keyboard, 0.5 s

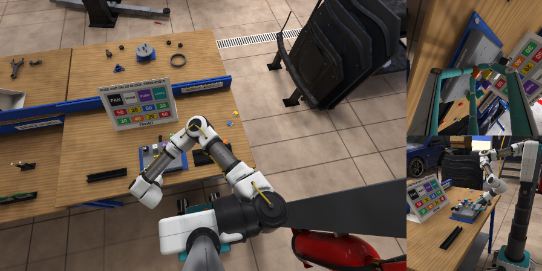R -264 1066 281, -14 74 66, -15 -67 73, 20, tips 0 -11 196, 18 5 198, -18 5 198. Base. Camera 1134, 0 91 41, 100 0 0

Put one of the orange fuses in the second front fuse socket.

> r7 s2 z32 thumb 0 -23 4 index 20 12 5 middle -19 12 4
